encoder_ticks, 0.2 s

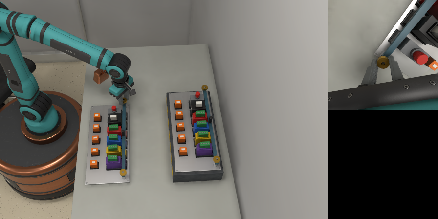R joints 27 -5 112 0 72 -159, 538 -239 67, 0 0 -100, -74 -68 0, 27. Camera 549 -1245 1338, 10 58 -81, 98 -17 0
2350,1993,3328,2047,2869,239,27

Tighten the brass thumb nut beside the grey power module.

2352,1993,3328,2052,2867,604,0
